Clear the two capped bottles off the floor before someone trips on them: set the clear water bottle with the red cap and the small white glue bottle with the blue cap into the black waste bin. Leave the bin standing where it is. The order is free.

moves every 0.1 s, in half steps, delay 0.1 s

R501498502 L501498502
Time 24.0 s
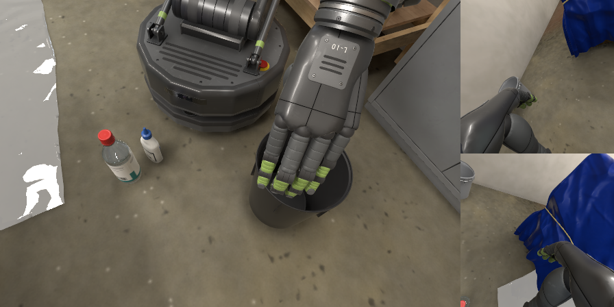C561 R406535326499600498468498405096t515488623i521606624m504606625r487607622l472604602e365515404 L522564290501600500532499595096t515512623i521394624m504394625r487393622l472396602e575551367

R501508502e494498497 L501508502e501506497
R500528500502500499500e483502494 L501528502502500499500e508524493
R500546500e476518486 L501546502e511544487
R500548500e476532481 L501546502e512554480
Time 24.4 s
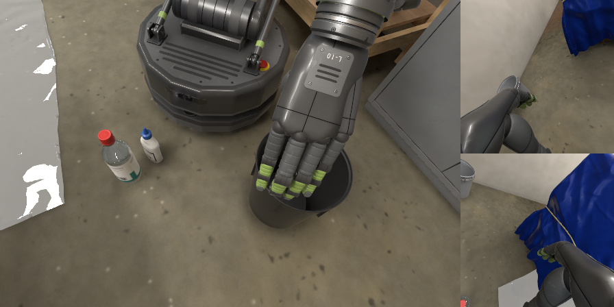C561 R406541326500600499468499405096t515488623i521606624m504606625r487607622l472604602e362516403 L522570291501600501532498595096t515512623i521394624m504394625r487393622l472396602e576555367

R501530502e480530481 L500530500e513548479
R499502503498500501500e486510487 L500502500497500502500e512524480
R500488504497500502500e493494495 L500488500e507504487
hold
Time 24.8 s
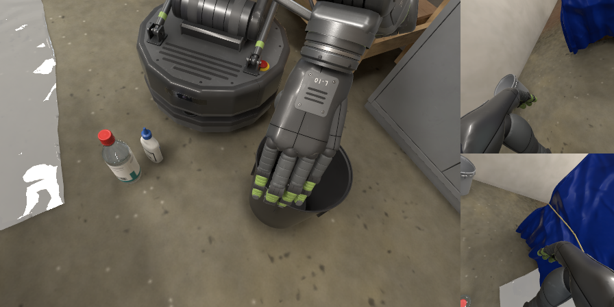C561 R406544326499600499468499405096t515488623i521606624m504606625r487607622l472604602e359520400 L522573290501600500532499595096t515512623i521394624m504394625r487393622l472396602e578561364

R501498502
hold
hold
L493504508t500499500r500502500l500501501
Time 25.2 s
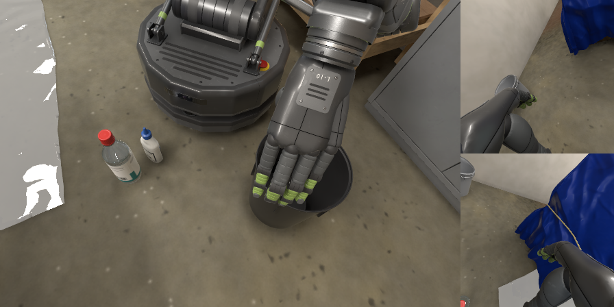C561 R406544326499600498468498405096t515488623i521606624m504606625r487607622l472604602e359518400 L522573290501600500532500595096t515512623i521394624m504394625r487393622l472396602e579561363

R501498502 L486508515t500494502i500503501m500502500r500505500l500503502
L477518524t500499501i500502501r500502500l500501501
L469526531t500493501m500501500r500504500l500503502
L463534539501500502500t500486502i500505501m500503500r500503500
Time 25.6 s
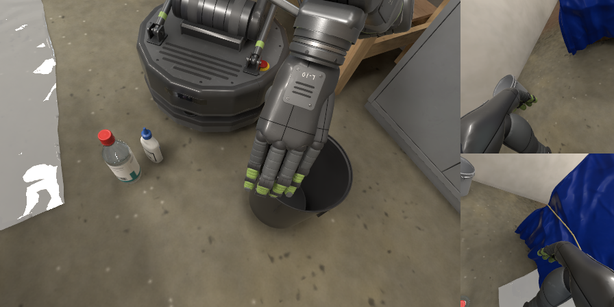C561 R406544326499600498468498405096t515488623i521606624m504606625r487607622l472604602e359518400 L517576295501600500532500595096t515509624i521397625m504395625r487397622l472398604e576563366

L455538546t500495501i500504500m500505500r500505500l500503502
L445546554502500503500t500499500i500502500m500505500
L439554562500500504500m500505500r500505500l501504502
L436558566501500506500i500496498m500505500l500502501
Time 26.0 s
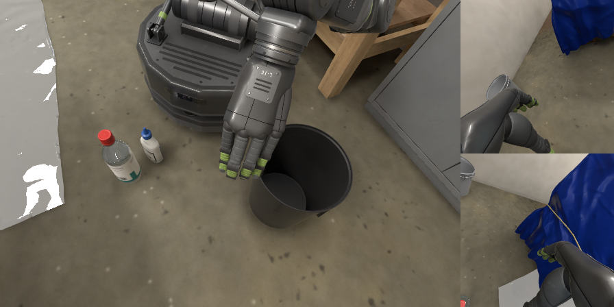C561 R406544326499600498468498405096t515488623i521606624m504606625r487607622l472604602e359518400 L509584303499600501532499595085t515503625i521405627m504400625r488402622l472402606e573566372

L438558569501500506500i500499498m500505500r500505500l500503501
L439556567503500505500t500500499i500502498m500505500
L437554568504500507500t500497500i500492498m500505500r500504500l500503501
L437554568502500508500t500496500m500504500
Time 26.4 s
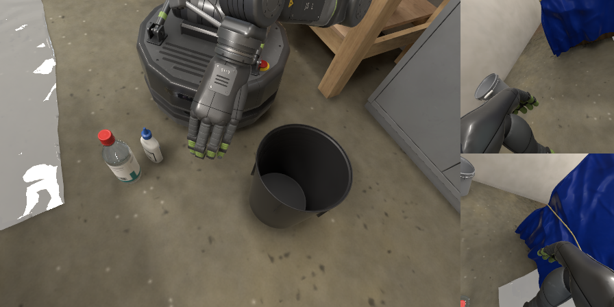C561 R406544326499600498468498405096t515488623i521606624m504606625r487607622l472604602e359518400 L496596316496600502532499595082t515503625i521406626m504406625r488407622l472406607e566570385

L438556569502500508500t500496500m500505500r500504500l500503502
L437558572502500508500t500497500e474502551
L436560573503500510500t500497500m500505500r500504500l500504501e486500528
L438560569502500508500t500497500m500503500r500503500l500503501e491498517
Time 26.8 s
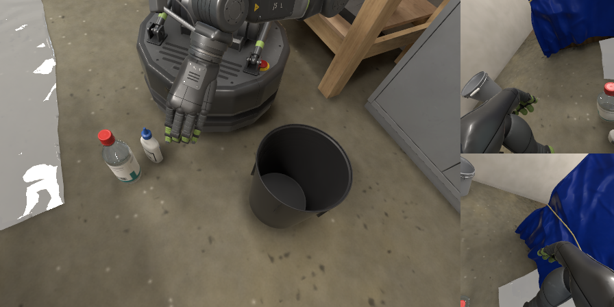C561 R406544326499600498468498405096t515488623i521606624m504606625r487607622l472604602e359519400 L481609332489599504532499595078t515498625i521397625m504412625r488411622l473411609e559571397

L442562565502500508500t500497500m500504500r500505500l500503500e491500505
L444562559502500508500t500497500l500501499e490502494
L444568559504502507500t500497500m500504500r500504500l500500499e482506492
L441570554503500505500t500497500r500503500l499498499e465508503
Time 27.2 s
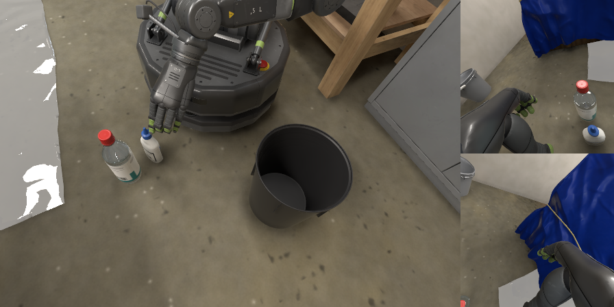C561 R406544326499600498468498405096t515488623i521606624m504606625r487607622l472604602e359518401 L470620343485599506532499595073t515495625i521397625m504416625r488416622l473417611e558571398

L441572549501500506500t500497500m500503500l499497498
L447568541t500497500l499492498
L458562535502500503500t500497500
L466554526t500497500
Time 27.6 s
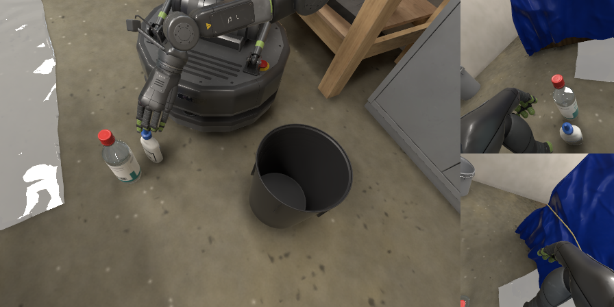C561 R406544326499600498468498405096t515488623i521606624m504606625r487607622l472604602e359519400 L459635352482598507533499595068t515491625i521397625m504419625r488418622l473414610e550572400

L473546517t500497500
L483536510t500494500i500503501m500502500r500495500
L491528508t499500500i500501500m499500500r500501500l500502500
L497514504t500499500i500506500r500501500l500504500
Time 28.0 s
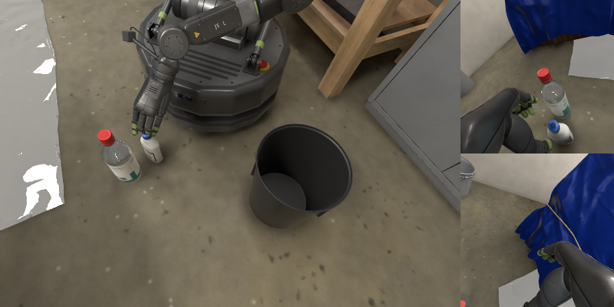C561 R406544326499600498468498405096t515488623i521606624m504606625r487607622l472604602e359518400 L454644355482598508532499595062t515487625i521399626m504420625r488416622l472410609e542573402

Li500508500m500499500l500505500
Ll500504500
Li500508499
Li500509499
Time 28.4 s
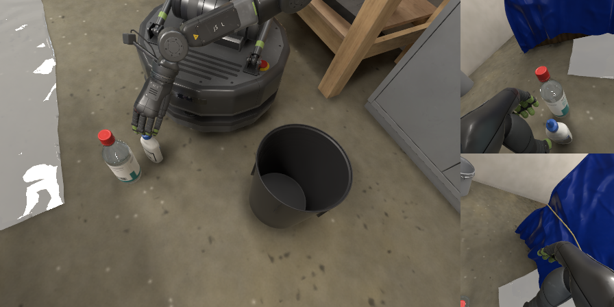C561 R406544326499600498468498405096t515488623i521606624m504606625r487607622l472604602e359518400 L454645355482598508532499595058t515487625i521409626m504419625r488418622l473416609e541573402

Li500509500
Lt500492499i500501500m500502500
Lt501481497i500505500m500505499
Lt500501500i501500500m500499500
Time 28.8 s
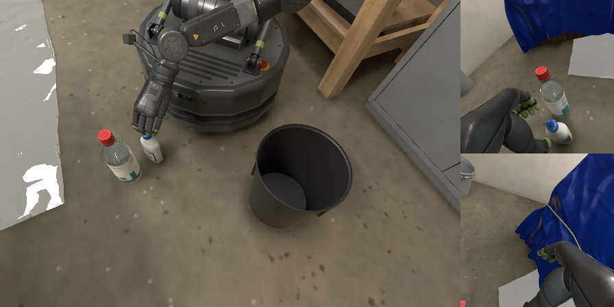C561 R406544326499600498468498405096t515488623i521606624m504606625r487607622l472604602e359518400 L454645355482598508532499595050t515483624i520416626m504420625r488418622l473416609e541573402

Li501503500m500498500
Lt499512501i500501500
hold
hold
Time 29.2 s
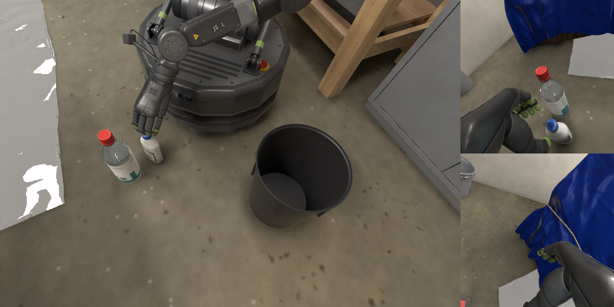C561 R406544326499600498468498405096t515488623i521606624m504606625r487607622l472604602e359519400 L454645356482598508532499595052t515486624i521419626m504419625r488418622l473416609e541573402

L499502498i500501500
L496506497r500501500l500501500
L495514498
L495520498t500499500
